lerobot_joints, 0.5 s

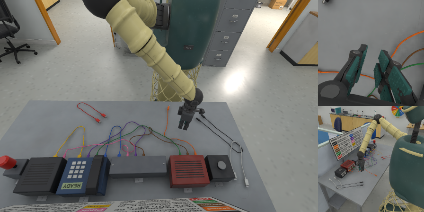R joints 116 19 40 120 -84 -43 15, 584 -36 903, 0 0 -100, 95 -30 0, 25. Torso joints 735. Base. Camera 1024 -234 1593, -64 7 -77, 3 100 6
{"j1.pos": 116.4, "j2.pos": 18.6, "j3.pos": 39.9, "j4.pos": 119.7, "j5.pos": -84.2, "j6.pos": -43.5, "j7.pos": 14.8, "grip.pos": 23, "t1.pos": 735.3, "forward.pos": 0.0, "left.pos": 0.0, "turn_left.pos": 0.0}

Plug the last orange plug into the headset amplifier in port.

{"j1.pos": 116.8, "j2.pos": 19.8, "j3.pos": 38.8, "j4.pos": 124.7, "j5.pos": -89.1, "j6.pos": -42.8, "j7.pos": -0.9, "grip.pos": 22, "t1.pos": 735.8, "forward.pos": 0.1, "left.pos": 0.0, "turn_left.pos": 0.0}
